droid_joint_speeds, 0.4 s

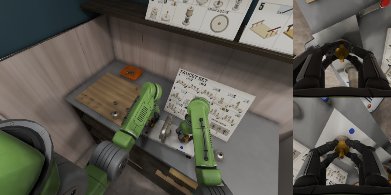R joints -20 -1 44 70 58 -145 -44, 492 -52 906, 1 0 -100, -52 85 0, 15, tips 18 -15 146, 18 15 146, -18 15 147, -18 -15 146. L joints -6 -14 77 38 136 125 -67, 513 151 906, 1 0 -100, 87 -49 0, 10, tips 19 11 146, 18 -15 146, -18 -17 146, -18 16 146. Torso joints 760. Base. Head 20 49. Camera 108 27 1604, 62 22 -75, 34 -94 0

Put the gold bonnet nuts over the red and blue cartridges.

[0.00, -0.08, 0.19, -0.17, -0.09, 0.12, 1.54, 1.00, 0.000, 0.000, 0.000, 0.000, 0.000, 0.000, 0.000, -0.001, -0.002, 0.000, 0.000, 0.000, 0.00, -0.04, 0.15, -0.18, 0.08, -0.13, -1.36, 1.00, 0.000, 0.000, 0.000, 0.000, -0.002, 0.002, 0.000, 0.000, 0.000, 0.000, -0.001, -0.002, 0.004, 0.000, 0.000, 0.000, 0.00, 0.00]
